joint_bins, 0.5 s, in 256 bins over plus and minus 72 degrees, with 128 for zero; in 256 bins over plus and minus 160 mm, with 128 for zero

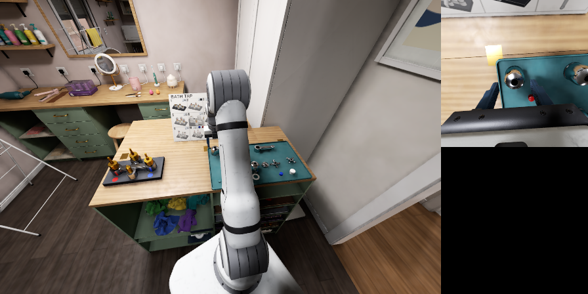R joints 21 32 98 0 51 0, 572 -200 75, -1 0 -100, -37 -93 0, 62. Torso joints 480. Base. Head -31 43. Camera -5 107 657, 63 -38 -68, -51 -86 0

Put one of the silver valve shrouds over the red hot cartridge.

128 134 131 128 120 128 144 128 128 128 128 128 128
